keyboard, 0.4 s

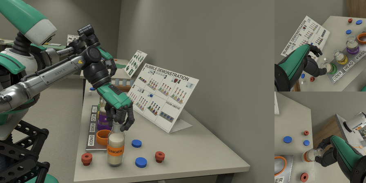R -28 275 501, 0 100 0, 96 0 -28, 25, tips 15 25 124, 24 65 125, 7 65 125, -10 40 61, -21 40 55. L -145 205 884, 1 100 -1, -100 1 4, 51, tips 15 -14 124, 24 -79 125, 6 -80 125, -10 -40 66, -21 -40 59. Base. Camera 1231, 4 30 95, 99 -12 0

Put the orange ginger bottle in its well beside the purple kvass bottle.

R> r6 w1 x15 ring 0 0 -3 little -1 0 -1 L> a2 f5 w7 little 0 1 1
